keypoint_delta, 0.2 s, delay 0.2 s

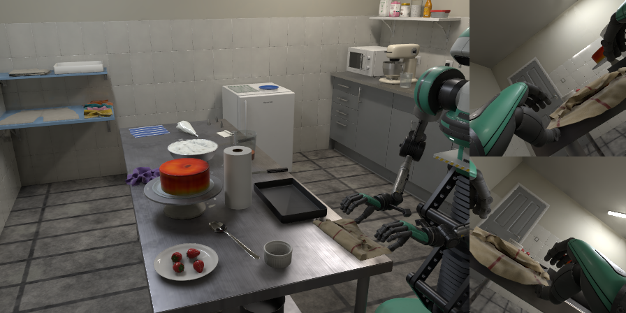R 418 728 1347, -78 50 -38, -45 -86 -22, 48, tips 15 15 124, 21 78 125, 4 78 125, -13 79 122, -28 81 109. L 476 729 1171, -85 50 -15, 49 87 8, 48, tips 15 -15 125, 21 -78 126, 4 -78 125, -13 -78 122, -28 -81 109. Base. Camera 1594, 0 34 94, 100 1 0

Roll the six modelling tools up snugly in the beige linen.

R500507502494487493506508499t500507500i500493500m500494500r500492500l500493500 L500505499493489501505511503t500493500i500506500m500505500r500508500l500508500 B500500500
